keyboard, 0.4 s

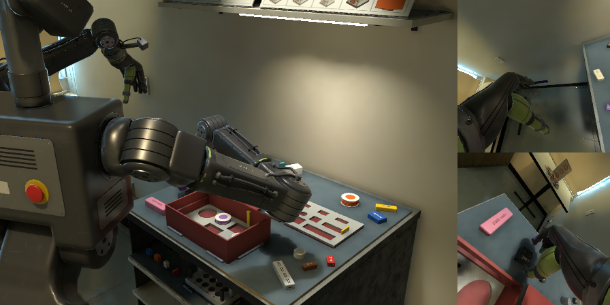R -117 582 1169, 11 98 14, -78 0 62, 39, tips 15 9 125, 15 84 126, 6 44 74, -10 40 66, -21 39 60. L -294 359 1337, 0 100 0, -28 0 -96, 96, tips 15 12 123, 21 -106 124, 4 -106 125, -13 -107 122, -28 -104 102. Base. Camera 640, -1 38 92, 100 2 0

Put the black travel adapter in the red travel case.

R> d3 f16 w1 e1 x6 thumb 0 4 0 index 0 -4 0
